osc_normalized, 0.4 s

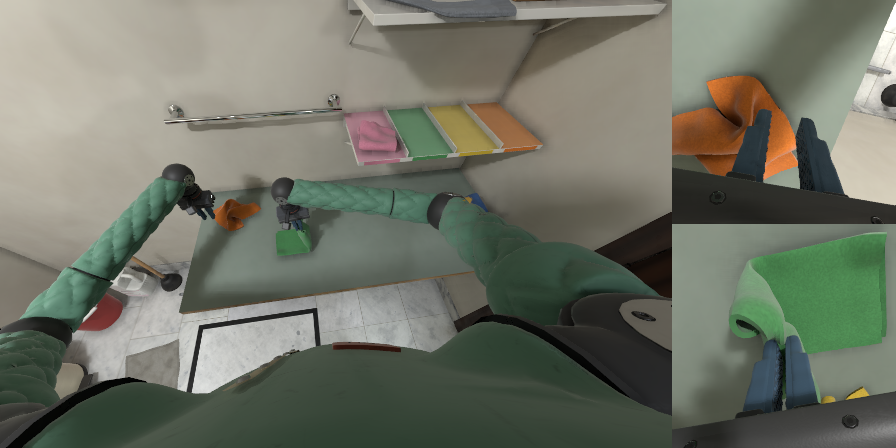R 655 61 866, 0 -8 -100, -3 100 -8, 5. L 749 415 884, 0 0 -100, 0 100 0, 22. Base. Head -9 54. Camera 136 -7 1602, 57 -9 -82, -15 -99 0

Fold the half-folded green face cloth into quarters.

[0.005, 0.256, -0.134, -0.199, -0.001, 0.000, 1.00, 0.001, 0.004, -0.003, 0.000, 0.000, 0.000, 0.59, 0.000, 0.000, 0.000, 0.000, 0.000]
